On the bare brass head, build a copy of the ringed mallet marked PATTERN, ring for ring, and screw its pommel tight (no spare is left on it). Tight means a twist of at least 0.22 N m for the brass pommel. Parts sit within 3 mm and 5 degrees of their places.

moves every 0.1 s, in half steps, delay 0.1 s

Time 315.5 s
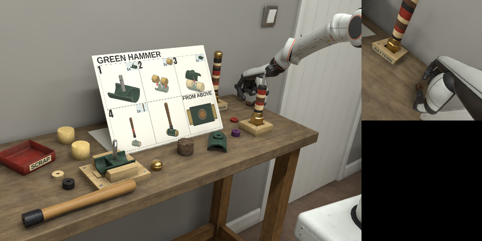C524 R580641618497600504433495574023t524536655i524598656m509562605r486557594l470555584e627539501

R501504498
R501502498
R501502498
R501504498
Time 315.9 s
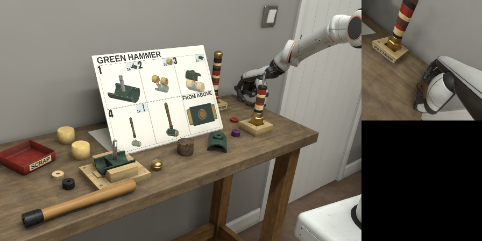C524 R580643618498600504433495574023t524536655i524598656m509562605r486557594l470555584e627539501

R501498498
hold
hold
Rt500500499
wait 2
R499498497
Rt500500501
R499496497
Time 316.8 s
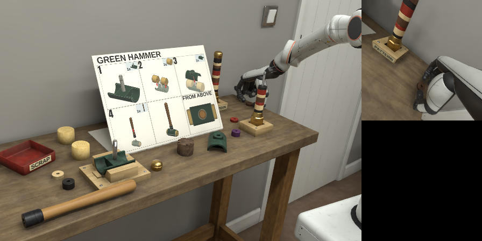C524 R580643618498600504433495574023t524536654i524598656m509562605r486557594l470555584e627539501

hold
hold
hold
Rt501505500i501495500
hold
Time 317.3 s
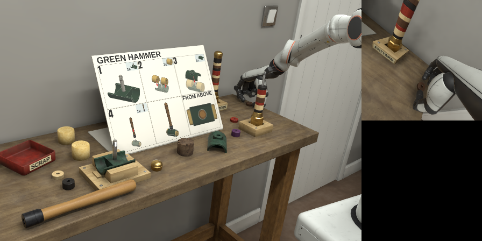C524 R580642618498600504433495574022t524536655i524598657m509562605r486557594l470555584e627539501

Rt500504500i500495500
Ri500495500
Rt500501500i501495500
Rt500502500i501495500
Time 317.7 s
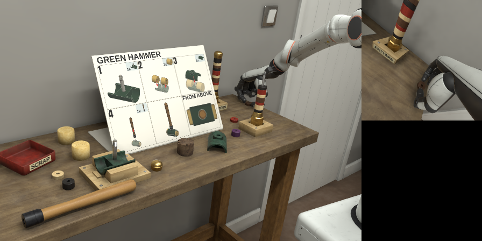C524 R580642618498600504433495574014t524541655i524591657m509562605r486557594l470555584e627539501

Rt500503500i500495500
R501500498t500499500i500499500
R501502498t500501499i500498499m500500499r500501499l501500499
R501504498t500503498i500497498m500500495r500500496l501501496
Rr500500496
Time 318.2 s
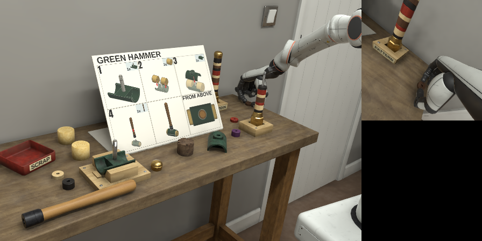C524 R580643618497600504433495574012t524541655i525588657m509562605r486557593l470555584e627539501

R501502498t501504499i501496499m500500495r500500496l501501496
Rm500500496r500500496l500501497
R501502498m500500496r500501496l500501497
Rm500500496r500501496l500501497
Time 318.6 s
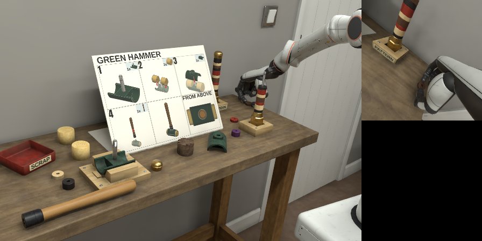C524 R580643618498600504433495574011t524542654i525587656m509562598r486557588l470557579e627539501

R501504498m500500496r500501496l500501497
hold
Rm500501497r499502498l500501498
hold
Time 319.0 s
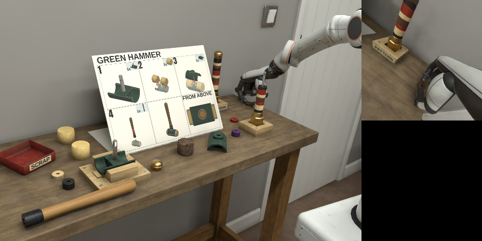C524 R580643618497600504433495574011t525542654i525587656m509562592r486558583l469558575e627539501

hold
R500502496
hold
hold
R501502498
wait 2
R501496498
R501492498
R501486498
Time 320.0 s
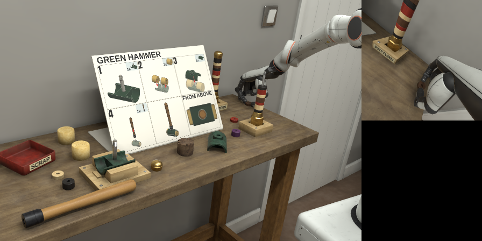C524 R580643618498600504433495574011t525542654i525587657m509563591r486559582l469559574e627539501

R501482498
R501486498
hold
hold
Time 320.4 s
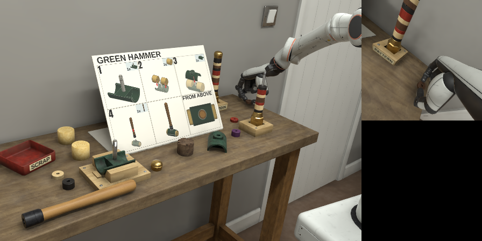C524 R580640618497600504433495574011t525542654i525587657m509563591r486559582l469559574e627538500

hold
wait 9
R502486496
R502470494
R502452490500498500500i501496498r500501499
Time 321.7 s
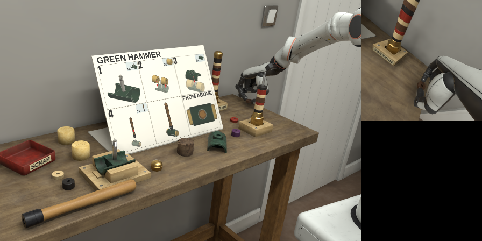C524 R580638618498600504433495574011t525542654i525587657m509563591r486559582l469559574e627538500

R502442486
R502434481
R501430477500498500500
R502430470498496499500
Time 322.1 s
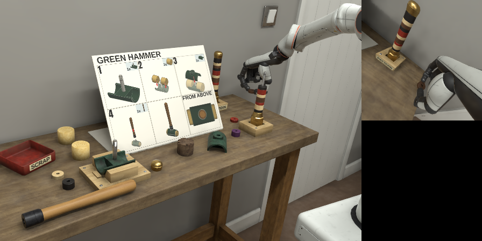C524 R581626615497600505433495574011t525542654i526587657m509563591r486560581l469559574e628533495

R503432467498496499500
R503432462
R501432457497496501500
R500434454
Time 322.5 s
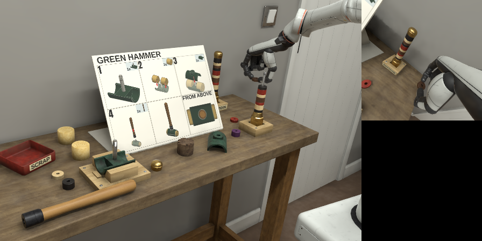C524 R581611607497600504431495572011t525542654i526587656m509563591r486560581l469559574e630527486

R498436454498496499500
R495440450498496499500
R492442447498496499500
R491446444498496499500
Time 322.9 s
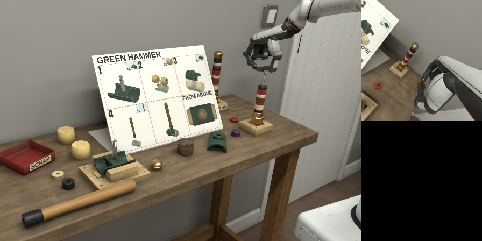C524 R580598597497600504429495570011t525542654i526587656m509563591r486560581l469559574e632522476

R489450439498496499500
R488456436498496499500
R489462434498496499500
R490474428497496501500
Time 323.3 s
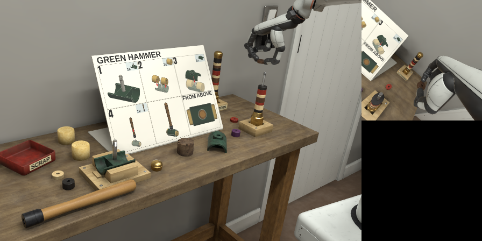C524 R578588584497600505427495569011t525542654i526587656m509563591r486560581l469559574e633518464

R492486423497494501500
R496496422
R497500425498496499500
R500502435
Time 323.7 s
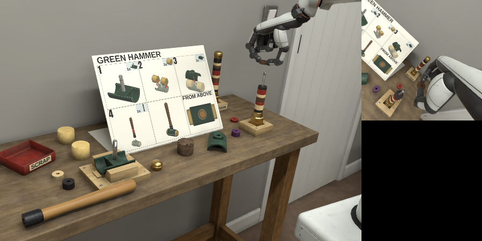C524 R576586568497600504426495567011t525542654i526587656m509563591r486560581l469559574e636515450

R501502448498498499500
R501502463
R499500476
R500500489497498501500
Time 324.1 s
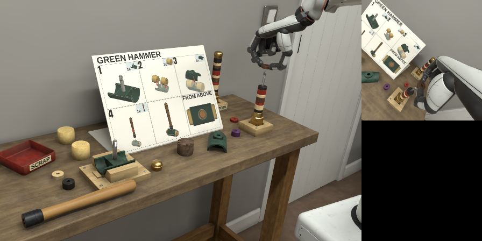C524 R576586558497600504425495566011t525542654i526587656m509563591r486560581l469559574e639514440

R502500496
hold
hold
R500500500
R498502499
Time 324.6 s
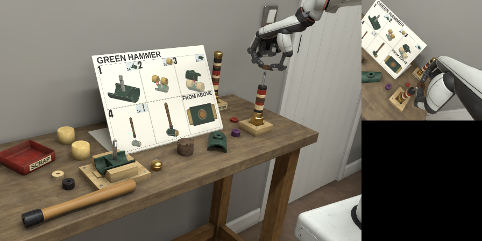C524 R576586557496600504424495565011t525542654i526587656m509563591r486560581l469559574e640514440

R499504497
R499506497
R499506497
hold
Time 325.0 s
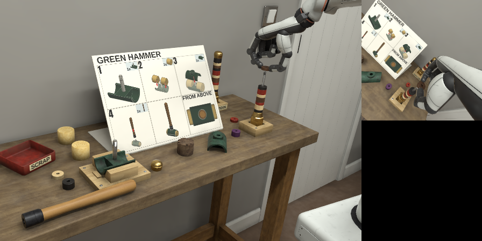C524 R576587557496600503424495565011t525542654i526587656m509563591r486560581l469559574e640514440

hold
hold
R502500501
R504502502
R503504499
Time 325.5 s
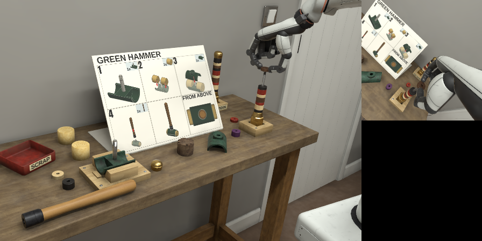C524 R576588557496600503424495565011t525542654i526587656m509563591r486560581l469559574e640514440

R503504499
R501502498
R500504500
R500504500
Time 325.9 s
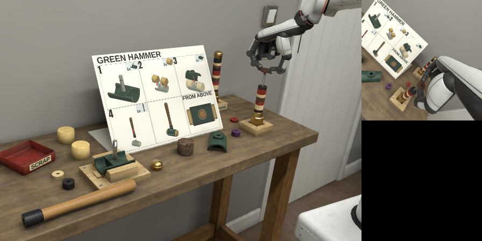C524 R576589557496600503424495565011t525542654i526587656m509563591r486560581l469559574e640514440

R503504499
R503506499
R503506499
R501508498
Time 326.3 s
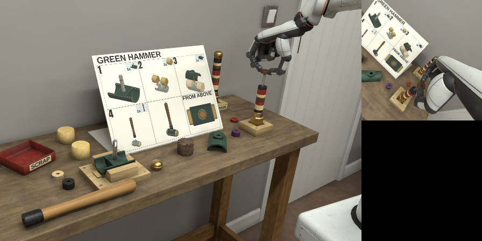C524 R576590557496600504424495565011t525542654i526587656m509563591r486560581l469559574e639514440

R501508498
R500508500
R502506501
R502504501
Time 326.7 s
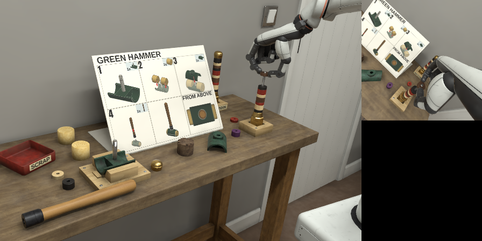C524 R576592557496600503424495565011t525542654i526587656m509563591r486560581l469559574e639514440

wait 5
R502500501
hold
hold
hold
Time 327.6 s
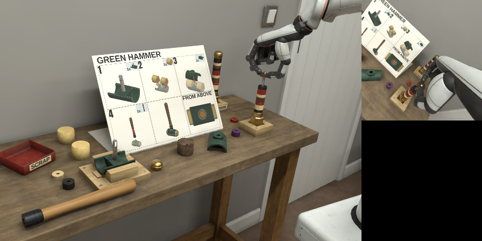C524 R576593557496600503424495565011t525542654i526587656m509563591r486560581l469559574e639514441

R503506499497500503500
R503514499493500506500
R502516501491500507500
R502514501491500507500
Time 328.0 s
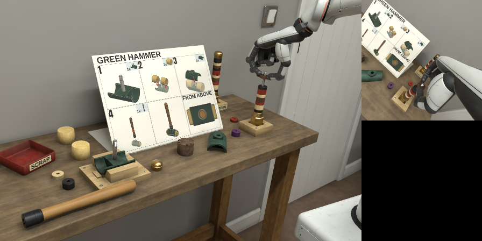C524 R576595557494600500424495565011t525542654i526587656m509563591r486560581l469559574e639514442

R502514501493500506500
R502516501496500505500
R501516498
R501514498
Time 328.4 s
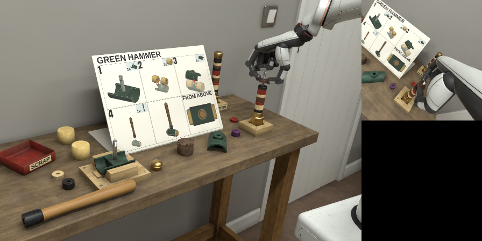C524 R576598557490599495425495566011t525542654i526587656m509563591r486560581l469559574e638514445

R501510498
R503508499
R503504499
R502504501
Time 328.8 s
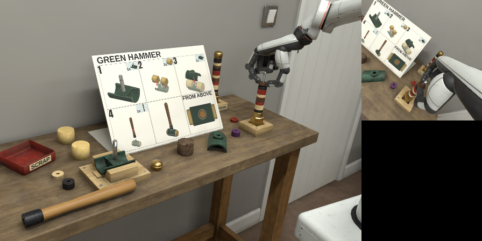C524 R576601557490599495425495566011t525542654i526587656m509563591r486560581l469559574e638515446

hold
hold
R501498498
hold
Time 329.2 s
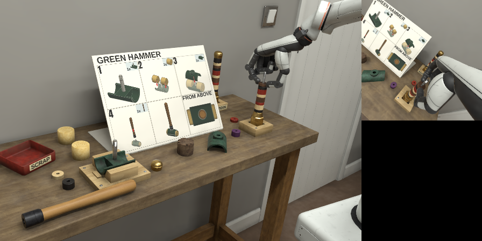C524 R576601557490599495425495566011t525542654i526587656m509563591r486560581l469559574e638515446

hold
Rt500502500
Rt500501500i500499500
Rt500499500i500501500
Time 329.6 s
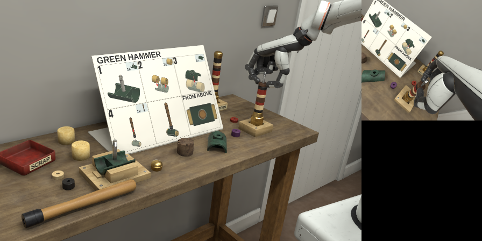C524 R576601557490599496425495566012t525542655i526587656m509563591r486560581l469559574e638515446

Ri500502500
Rt500498500i500502500
Rt500497500i500502500
Rt499495500i499507500m500500502r500499502l500499502
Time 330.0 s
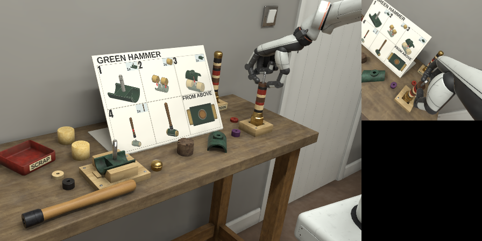C524 R576601557490599496425495566014t525540655i526589657m509563591r486560581l469559574e638515446

Rt499495500i498508500m500499508r500500504l501498505
Rt499497500m500499510r500499505l500499505
Rm500500508r500500505l501498506
Rm500500506r500500504l501498505
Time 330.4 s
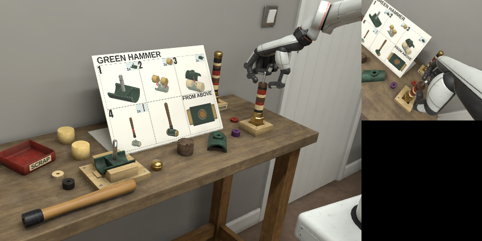C524 R576601557490599495425495566023t524535655i524597657m509562600r486559587l469557579e638515446

Rt500501500r500500503
Rt500501500r500500503l500500502
Rm500500501l500500502
Rr500499502
hold
Rr500499501
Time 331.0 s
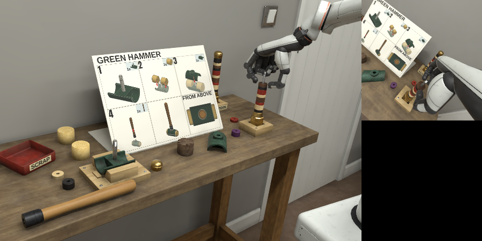C524 R576601557490599495425495566023t524536655i524597657m509562605r486558593l470555585e638515446

R502496501r500499501
R502488501r500499501
R502478501
R504462500
R506452501
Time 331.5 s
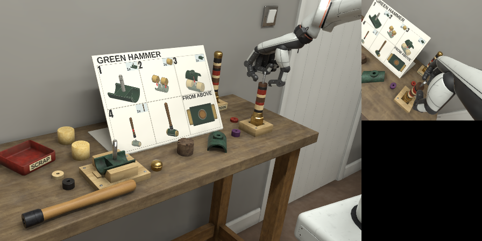C524 R576599557490599496425495566023t524536655i524597657m509562605r486557594l470555585e638515445

R503440499500502500500
R501440494501504498500
R502446481505512493500
R503456473508522491500
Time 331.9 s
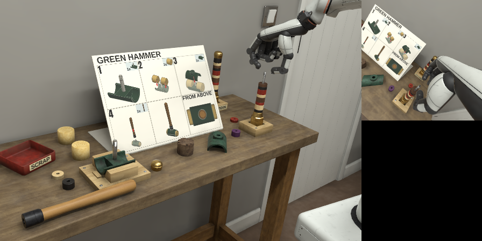C524 R576587557490599496426495567023t524536655i524597657m509562605r486557594l470555585e639514442

R502466470508522492500
R499476476505518493500
R499488482504514495500
R500494489504508495500
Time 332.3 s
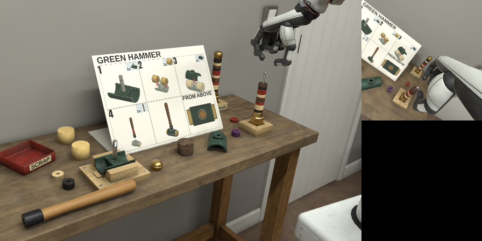C524 R577580552496600502437495577023t524536655i524597657m509562605r486557594l470555585e643515432

hold
R501498498
hold
hold
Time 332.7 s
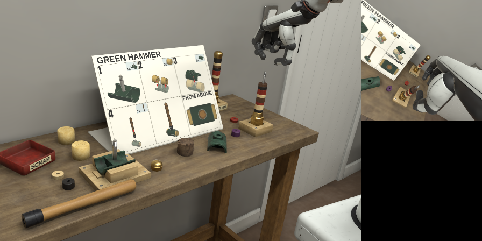C524 R577579550498600504440495580023t524536655i524597657m509562605r486557594l470555585e644515430

hold
B501500506
B503501517
B505501529
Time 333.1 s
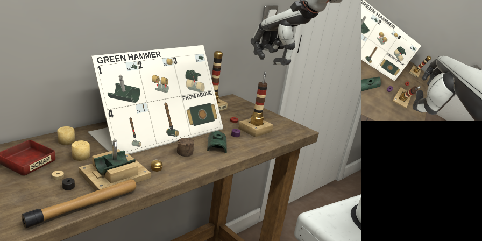C524 R575579550498600504438495579023t524536655i524597657m509562605r486557594l470555585e644515430

B506502539
B508503549
B509503558
R500500500 B511503565
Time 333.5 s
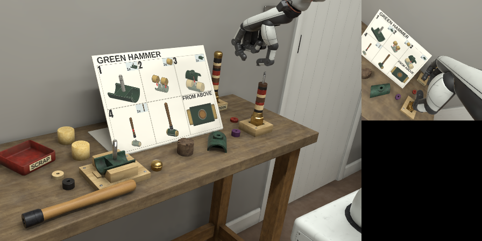C524 R558579542497600504429495570023t524536655i524597657m509562605r486557594l470555585e642515432

B512504572
B512504575
B512504579
B512504578
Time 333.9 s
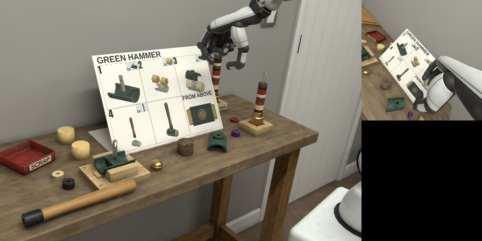C524 R531579523497600503415496553023t524536655i524597657m509562605r486557594l470555585e637515434

B512504575
B512504572
B511504567
B509503560
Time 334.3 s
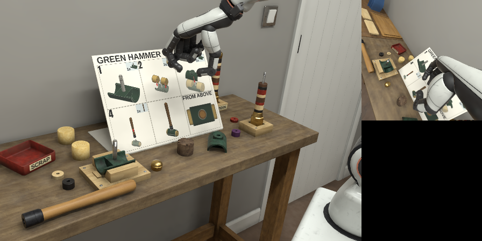C524 R508579499496600502406496532023t524536655i524597657m509562605r486557594l470555585e632515436

B508502552
B507502541
B505502531
B503501518
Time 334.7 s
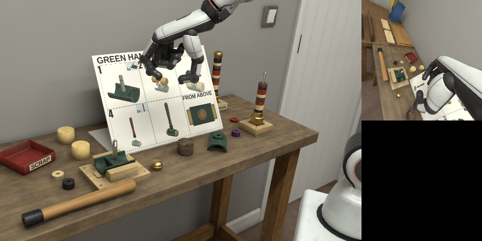C524 R497579481496600502402496518023t524536655i524597657m509562605r486557594l470555585e628515436

hold
hold
hold
hold
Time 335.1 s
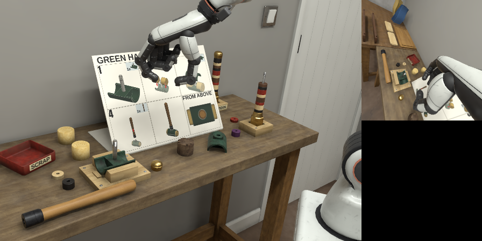C524 R496579478496600502401495516023t524536655i524597657m509562605r486557594l470555585e627515436

R500500500
R488500497500506500500
R476502494500512500500
R462506492500518500500
R450508489500522500500
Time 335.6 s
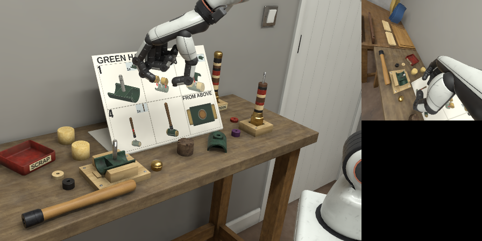C524 R493579477496600502402496521023t524536655i524597657m509562605r486557594l470555585e625515437

R440512487500526500500
R436514486501530503500
R439518485501530503500
R439520485502530501500
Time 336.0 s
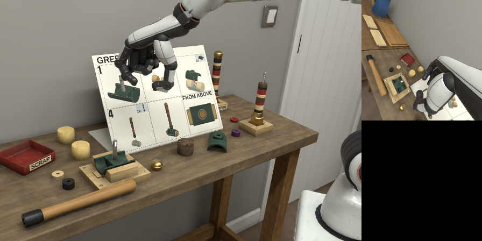C524 R481582475497600502408496540023t524536655i524597657m509562605r486557594l470555585e616514441

R441522486502530501500
R441522486501532503500
R445522487501532503500
R449522487502530501500
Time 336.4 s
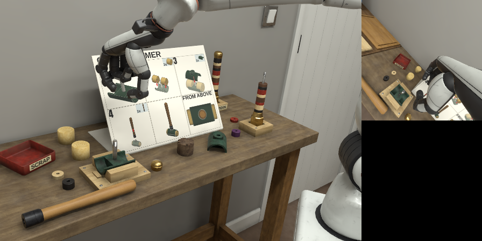C524 R467587472497600503420496560023t524536655i524597657m509562605r486557594l470555585e601516442

R449524487500530500500
R451526488500530500500
R456528492502530501500
R458528491501530503500
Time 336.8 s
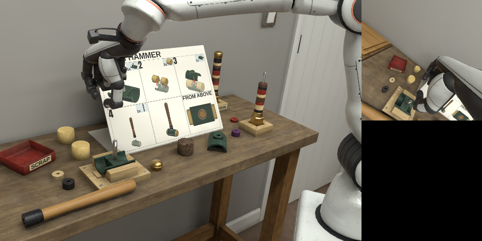C524 R456592469498600503437496577023t524536655i524597657m509562605r486557594l470555585e585520442

R458530491501530503500
R458532491500530500500
R460534492500530500500
R463538491500532500500
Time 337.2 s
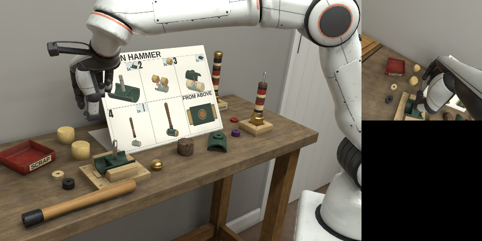C524 R446599467498600504456496590023t524536655i524597657m509562605r486557594l470555585e570527440

R463544491500530500500
R462550492500530500500
R465560496500528500500
R469572496502526501500
